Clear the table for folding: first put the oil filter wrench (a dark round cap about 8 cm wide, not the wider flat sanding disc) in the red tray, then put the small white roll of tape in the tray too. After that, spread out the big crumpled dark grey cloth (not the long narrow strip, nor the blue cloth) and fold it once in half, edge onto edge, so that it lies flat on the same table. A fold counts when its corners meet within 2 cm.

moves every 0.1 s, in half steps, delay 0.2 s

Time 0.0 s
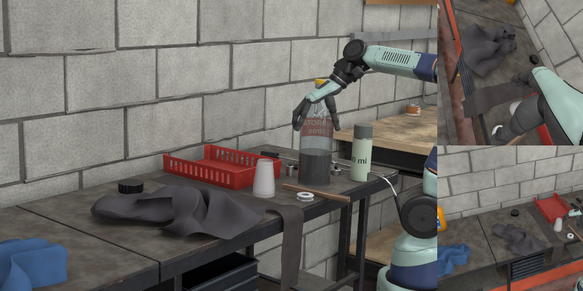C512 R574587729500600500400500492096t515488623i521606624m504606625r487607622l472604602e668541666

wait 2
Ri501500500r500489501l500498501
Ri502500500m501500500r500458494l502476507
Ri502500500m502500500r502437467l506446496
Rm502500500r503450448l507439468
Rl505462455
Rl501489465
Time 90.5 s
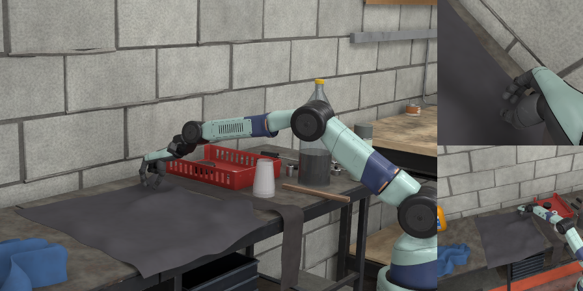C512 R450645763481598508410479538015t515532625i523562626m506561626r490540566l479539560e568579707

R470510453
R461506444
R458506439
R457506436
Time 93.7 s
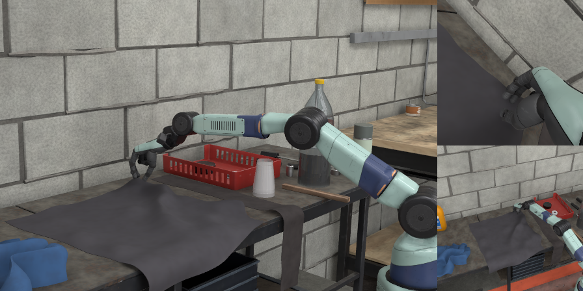C512 R443635760481598508410479538015t515532624i523562626m506561626r490540566l479539560e564583705

R503498497m500501500
R521488478501502504500t500488500i500512500m500513500
R545474452504504508500t500476500i500522500m500522500
R572458423507506511500t500470500i500528500m500526500
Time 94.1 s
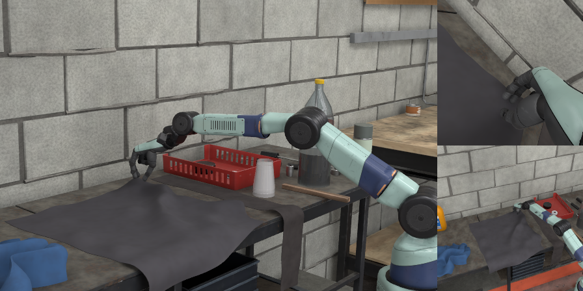C512 R443635760481598508410479538016t515532625i523562626m506562626r490540566l479539560e564583705

R590450407508508513500i500521499m500521499
R600446397508510513500
R602446396505510515500
R603448394505510515500m500502500
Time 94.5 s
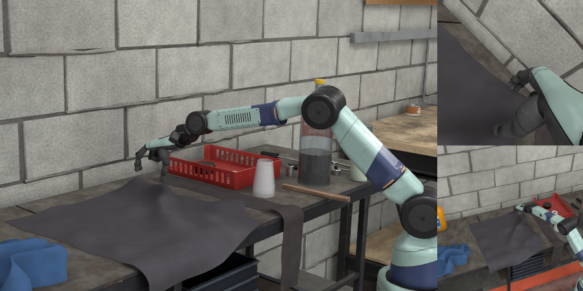C512 R453628748475596512413472540075t515502625i523592626m506591625r490540566l479539560e573567695

R603450394508510513500
R596458396506510513500
R590466402506510513500
R583478410506510513500
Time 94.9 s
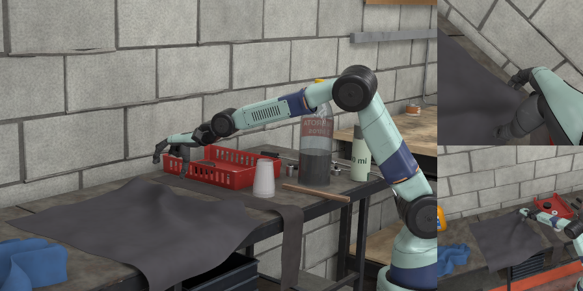C512 R471619729467592518418462544080t515500625i523594625m506595625r490540566l479539560e593549671

R577486415510508514500
R571494419512506515500
R570500416513506517500
R571506413514506520500
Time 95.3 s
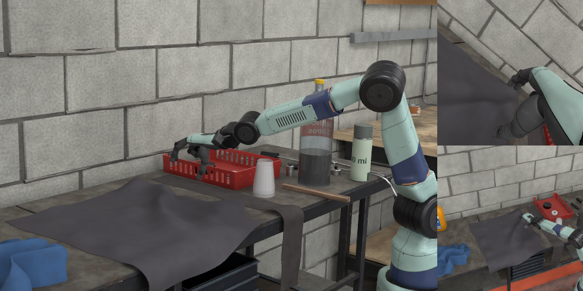C512 R483616717461589523423455546080t515500625i523594625m506595625r490540566l479539560e602546655

R576510404515506522500
R581514397517508525500e565604304
R585516390519508526500e576636296
R589518385520508526500
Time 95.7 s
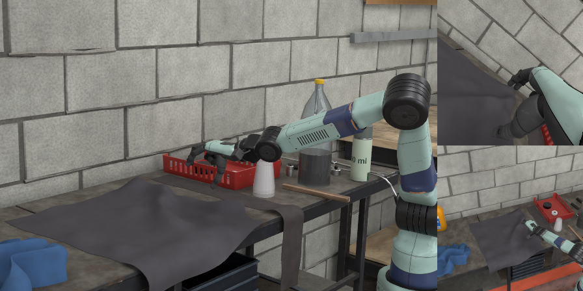C512 R496618701451581531431442544080t515500625i523594625m506595625r490540566l479539560e613555624

R589518385520508528500
R589520387520508528500
R585522392518506528500
R578530400519506526500
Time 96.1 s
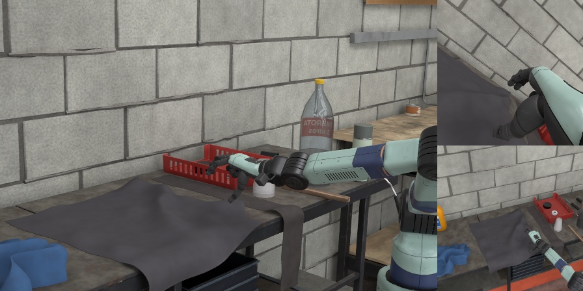C512 R508621686443571540441430541080t515500625i523594625m506595625r490540566l479539560e624575600

R570540410519506526500
R560554426519506524500
R551564440519506524500e586786509
R546576453519506524500e577776546
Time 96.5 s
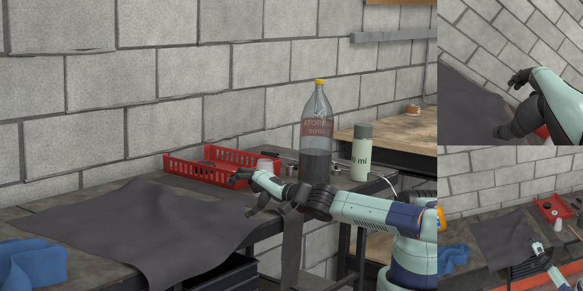C512 R520625671435558549454419535080t515500625i523594625m506595625r490540566l479539560e642614582

R542584460521508524500e574760579
R536586470519508524500e569706586
R527582478518506521500e561624568
R518578485513504517500e547552540
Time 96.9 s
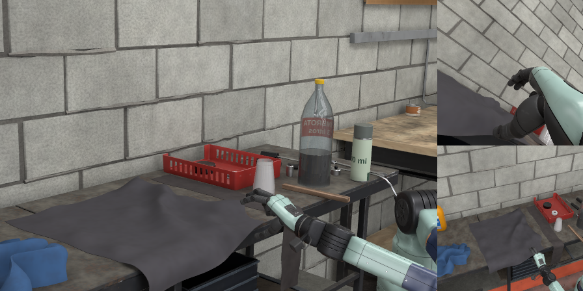C512 R528637663430543557467410527080t515500625i523594625m506595625r490540566l479539560e656660586

R510574491510502514500e534512516
R505570493507500509500e521500507
R501566498506500508500e512496502
R501550498504500506500e504494499
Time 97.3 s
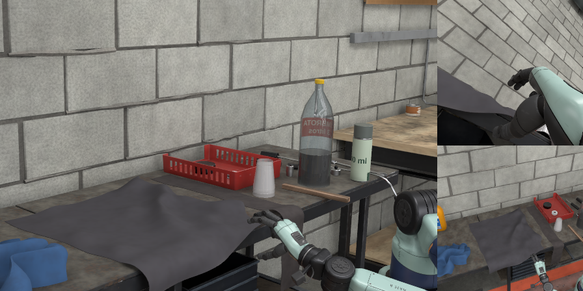C512 R531649661428531562476405520080t515500625i523594625m506595625r490540566l479539560e665676595

R500530500e501494496
hold
R500504500
hold
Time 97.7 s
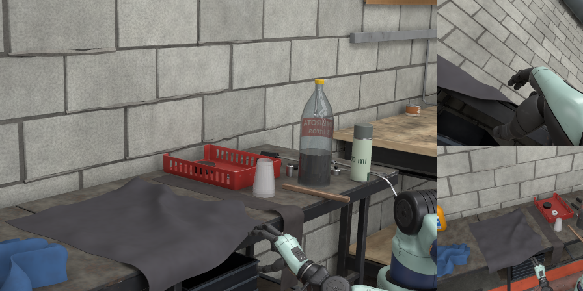C512 R531657661427527562480404518080t515500625i523594625m506595625r490540566l479539560e666676595

hold
R489500513e482502496
R479498529e465502490
R469498540e450502486
R468498544e443500486
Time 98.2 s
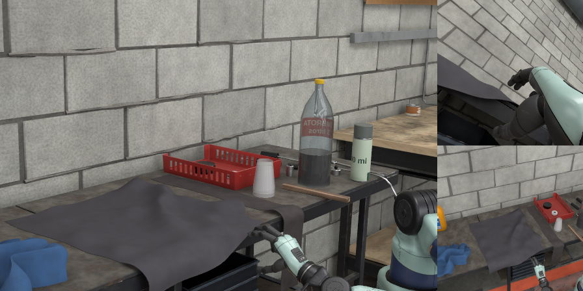C512 R530657661427527562480404518080t515500625i523594625m506595625r490540566l479539560e666676595

R467498546e441500486
R467498546e441500488
R468498544e440500489
R470500538e445502493
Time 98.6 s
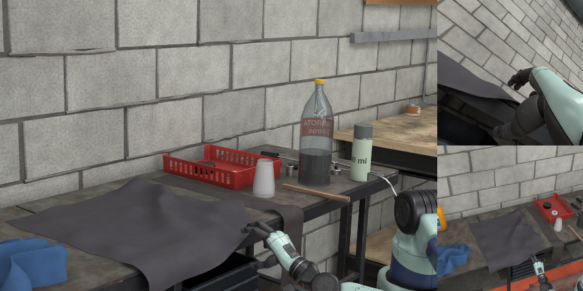C512 R525656667427527562479404518080t515500625i523594625m506595625r490540566l479539560e657676593

R480500527e462502495
R488500515e479502499
R496500505e494502500
Re498500499
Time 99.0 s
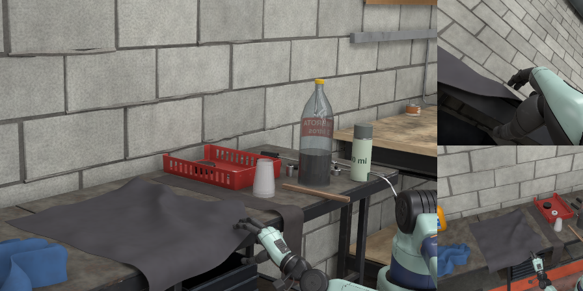C512 R521656674427527563479404518080t515500625i523594625m506595625r490540566l479539560e648676591

hold
hold
hold
R500494500t500511500i500487500m500488500
R500488500
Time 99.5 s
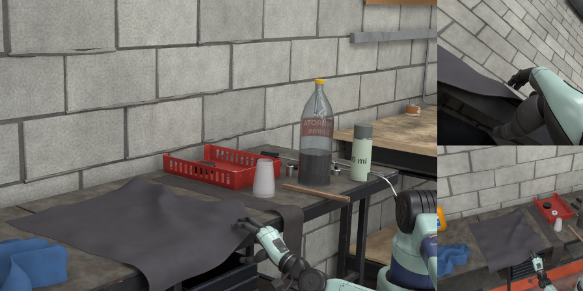C512 R520656675427527562479404518080t515500625i523594625m506595625r490540566l479539560e647676591

R500482500t500510500i500488500m500488500
R500482500t500509500i500488500m500488500
Rt500509500i500488500m500488500
Rt500509500i500495500m500490500
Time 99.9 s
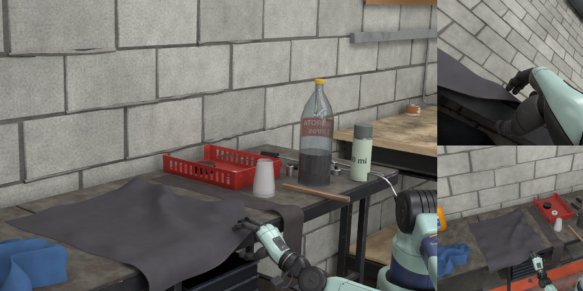C512 R520654675427527562479404518055t515511625i523580625m506581625r490540566l479539560e647675591

Rt500509500i500496500m500495500
Rt500504499i500497499
Rt501516496i499489498m500491497r500500498l500500498
Rt501506499i500498500m500497499r499500500l500500499
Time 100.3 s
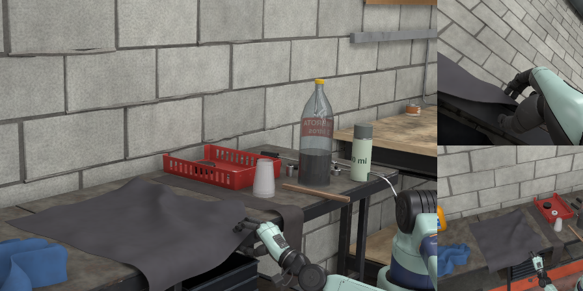C512 R520653675427527562479404518032t515522625i523570625m506570625r490540566l479539560e647675591

Rt500501501i501499501m500497501r500500501l500500501
Rt499498502i501499501m500499502r500500501l500500501
Rt500501501m500497501
Rt500504500i500495500m500495500
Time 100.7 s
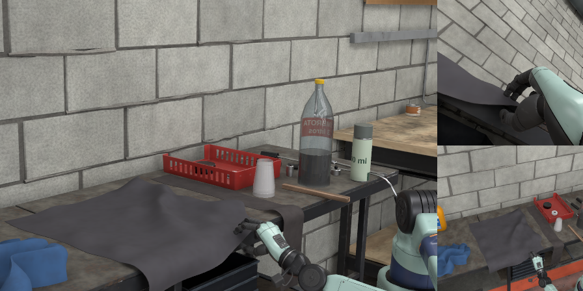C512 R520653675427527562479404518023t515528624i524566625m506566625r490540566l478539559e647675591

Rt500505500i500495500m500495500
Rt500505500i500495500m500495500
Rt500504500i500495500m500495500
Rt500505500i500495500m500494500
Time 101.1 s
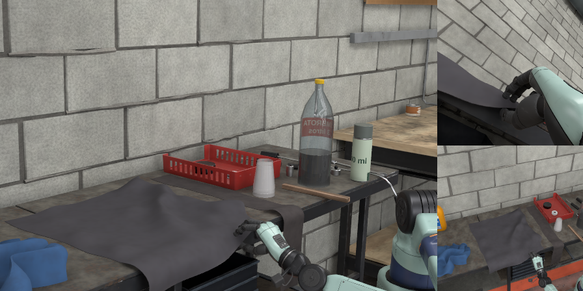C512 R520653675427527562480404518013t515532625i524560625m506560626r490540566l478539560e647675591

Rt500506500i500494500m500493499
Rt500507499i499493499m500498498
Rt500503499i499491499m500498498
Rt501518494i497489496m499488495r500500499l501500499
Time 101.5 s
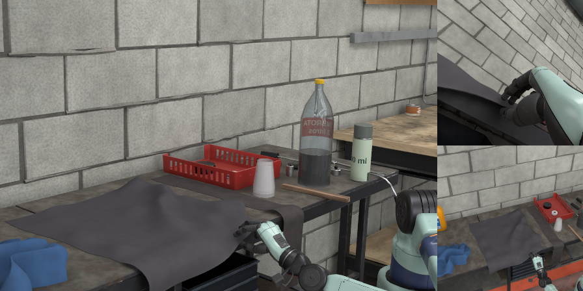C512 R520653674427527563480404518010t515533626i525558627m506559627r490540566l478539560e647675591

Rt503532486i496482492m499481492r500500497l501500497
Rt505542477i494478488m498476488
Rt505538479r500500497l501500497
Rm496478488r500500497l501500498
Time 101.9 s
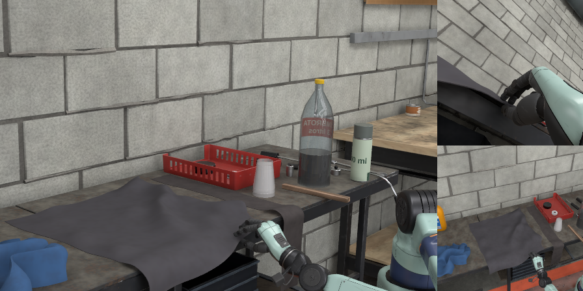C512 R521652675427526563481403517003t516540624i526558627m509558626r490540564l479539558e647675591

Ri493476489r500500497l501500498
Rr500500497l500500498
Rr500500497l500500498
Rl500500498
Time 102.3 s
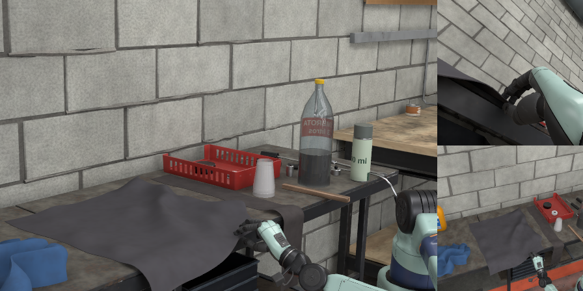C512 R521652674426526563481403517001t514542623i524559627m506558626r490540560l479539555e647675591

R495508502r500501498l500501498
R493486502494502492500
R490462503490506486500
R490436505485510482500r499501499l500501499
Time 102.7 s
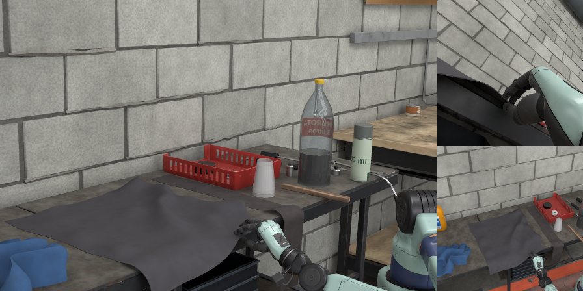C512 R520652674427526563481403517001t514542623i524559627m506558626r491540558l479540552e647675591

R487424508483514481500m499478488
R485414512483518483500r499501499l500501499
R482412515484520486500r500502499e449296465
R478408520483522488500m499478487
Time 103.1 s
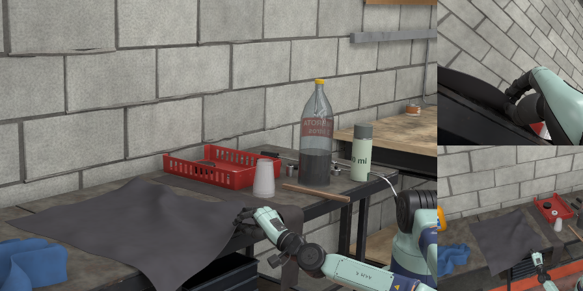C512 R519643675433537565473407525000t514543622i523556626m505557626r490541557l478541551e643660585

R474408525485524488500
R474406527485526488500
R474408527485526488500i496478490
R476414526486524491500
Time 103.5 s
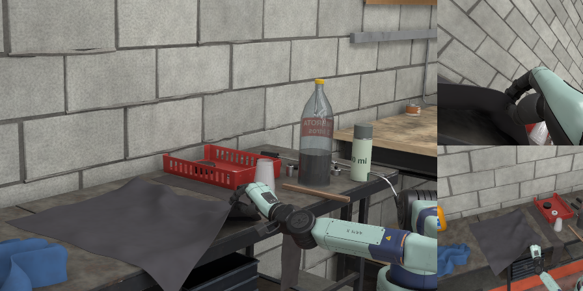C512 R516629678445548568470412537000t513543622i523555626m507557626r490543556l478541551e634626580

R477424522488522492500
R484446516491516495500i496478489
hold
hold
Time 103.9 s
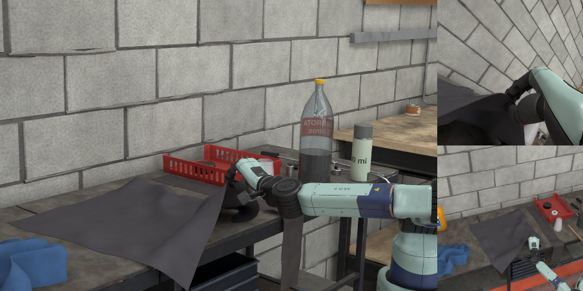C512 R512615683458556571472417549000t513543622i523555626m507556627r490543556l478541551e627594589

Rt507533481i495479490
hold
hold
hold
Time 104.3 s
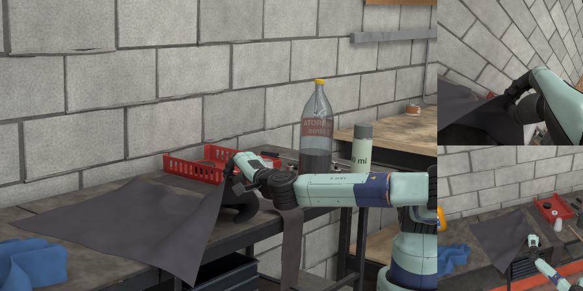C512 R512613683459557571472418550000t513543622i524554626m507557627r490543556l478541551e627591590

hold
hold
hold
hold
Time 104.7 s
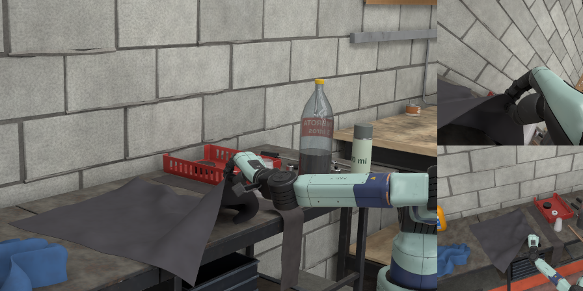C512 R512613683459557571472418550000t513543622i523554626m507556627r490543556l478541551e627592590

hold
hold
hold
hold
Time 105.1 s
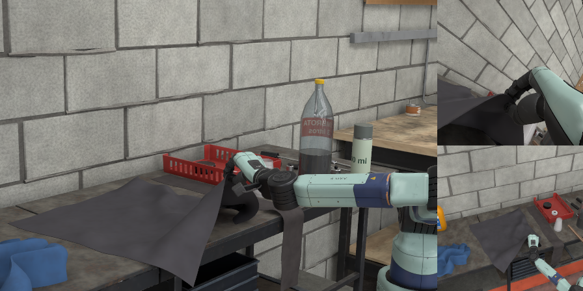C512 R512613683459557571472418550000t513543622i523554626m507556627r490543556l478541551e627592590

hold
hold
R518516491502500501500
R538532482504500501500
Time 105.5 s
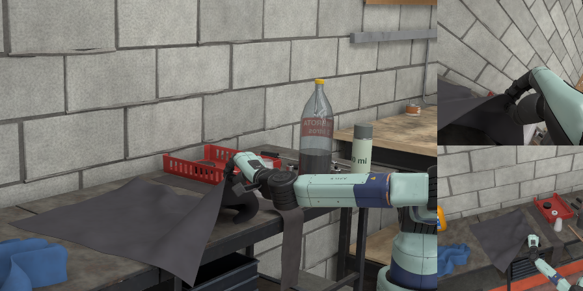C512 R512613683459557571472418550000t513543622i523554626m507556627r490543556l478541551e627592590

R554548473506500502500
R559552472506500502500
R556556473508500503500e556550480
R553558476507500505500
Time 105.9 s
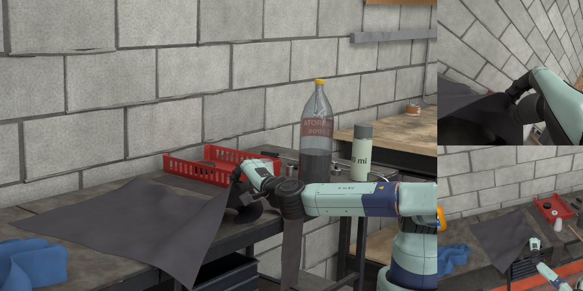C512 R517618680459555573473417548000t513543622i523554626m507556627r490543556l478541551e631596587

R548560479507500505500
R542560483507500505500
R537560485508500503500
R533554486508500503500
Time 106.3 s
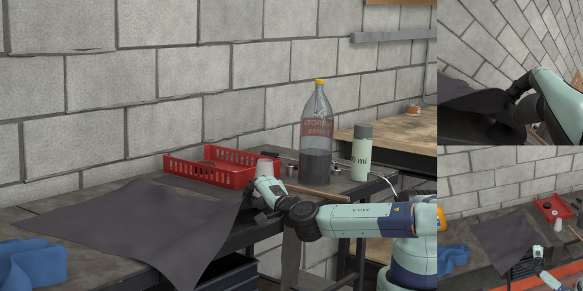C512 R526628676457551575475414544000t513543622i523554626m507556627r490543556l478541551e639605584

R524538492
hold
hold
hold
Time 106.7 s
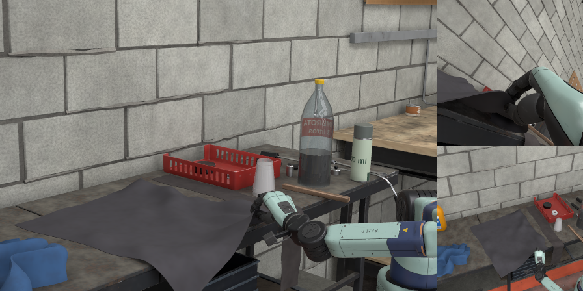C512 R531636674456547576476412541000t513543622i523554626m507556627r490543556l478541551e645615582

hold
hold
hold
hold
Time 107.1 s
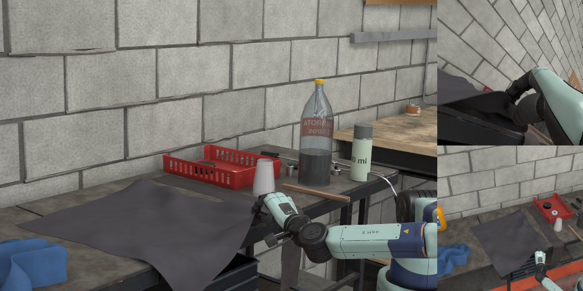C512 R531636675456547576476412541000t513543622i523554626m507556627r490543556l478541551e645615582

hold
Rt507530483i496481491m498480488
Rt504516493i498491495m499490493r500500503l500499501
Rt502495501i499504499m499502498r500499504l501498505
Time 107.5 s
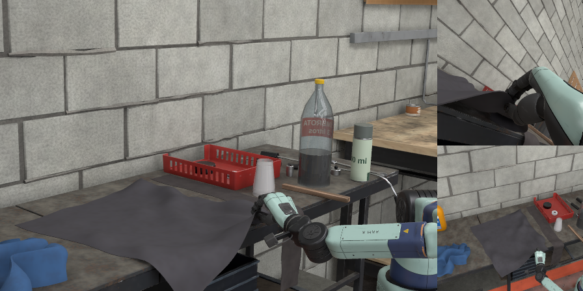C512 R531636675456547576476412541000t513543622i524554626m507557627r490543556l478541551e645615582

Rt502486502i499511500m500507499r500498508l501498508
Rt503483503i500511500m500507499
Rt501487501i500508500m500506500r500499504
Rt500496500i500502500m500502500r500500502l500500502
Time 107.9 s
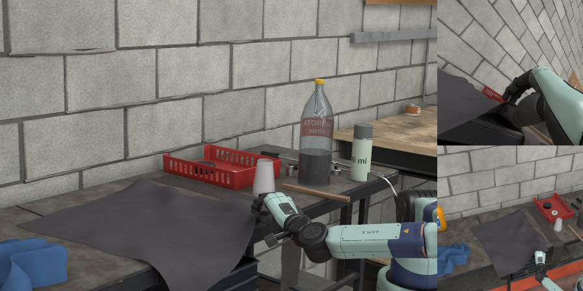C512 R531636675456548576476412541010t515535624i524560625m506561625r490541562l479539557e645615582

Rt500501500l500500501
Rr500500501
hold
hold
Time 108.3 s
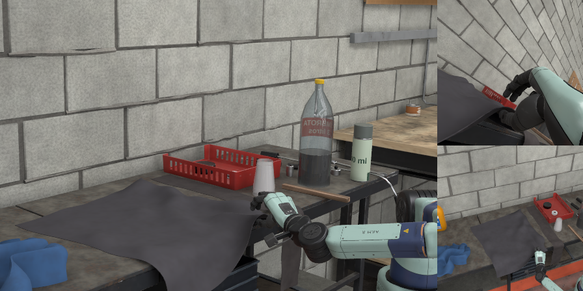C512 R531636675456548576476412541022t515528624i524565625m506565625r490541565l479539560e645615582

R506504513501498503500
R512506527501496503500
R516508540501494503500
R519508543500494500500
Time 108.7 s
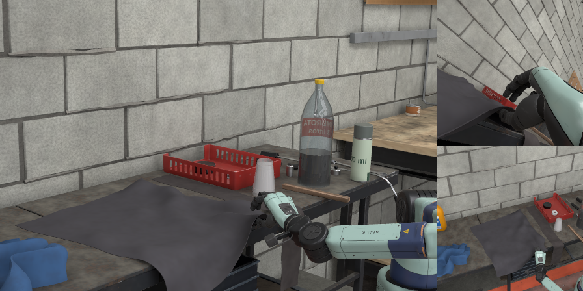C512 R532636676455547576476412540021t516529625i524565625m506565625r490541566l479539560e645617581

R519510543500492500500
R521510543500492500500
R520510541500492500500
R520510541500494500500t499500500
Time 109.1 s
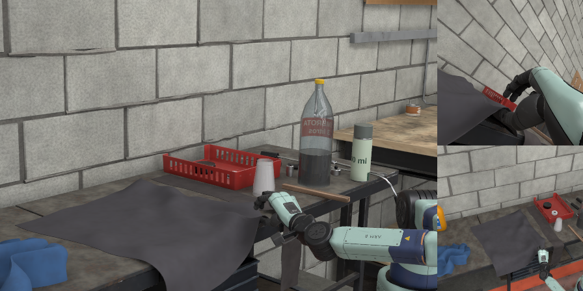C512 R534638682453547575475412540021t516529625i524565625m506565625r490541566l479539560e645622581

R518512538500494500500
R518512538500494500500
R517512536500494500500
R517512536500494500500
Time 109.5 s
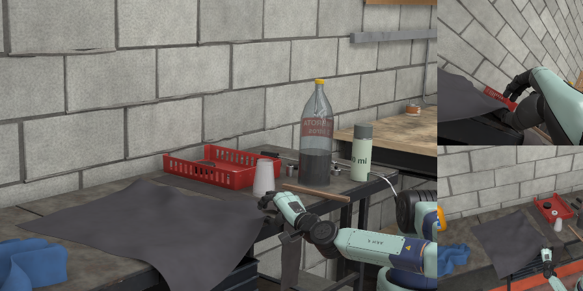C512 R537639688450547573474411538021t515529625i524565625m506565625r490541566l479539560e645631580

R517512536500494500500t500501499
R518512534500494500500
R512508526
hold
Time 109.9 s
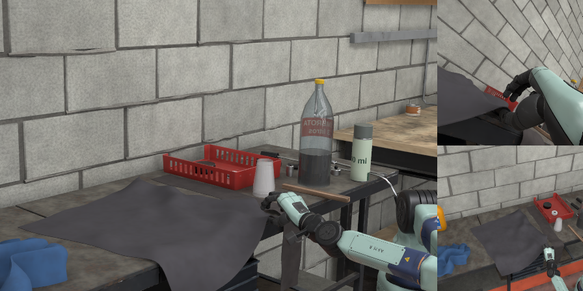C512 R540642695447546571472411537020t515529624i524565625m506565625r490541566l479539560e644645581

hold
Rt500500501
hold
hold
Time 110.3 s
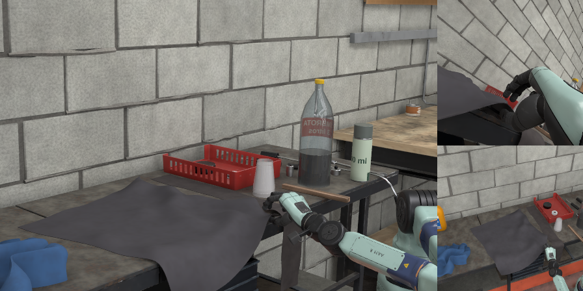C512 R541642697446546570472411537020t515530624i524565625m506565625r490541566l479539560e643649582

hold
hold
hold
hold
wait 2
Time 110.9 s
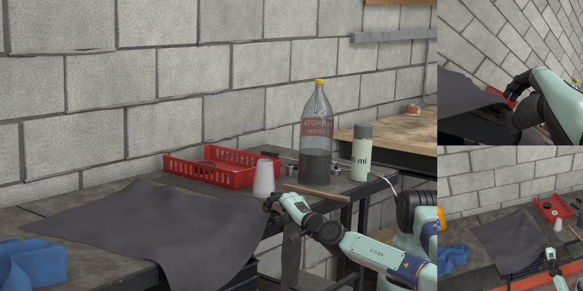C512 R541642697446546570472411537020t515529625i524565625m506565625r490541566l479539560e643649582

R499500508
R498500518
R497502527
R497502527
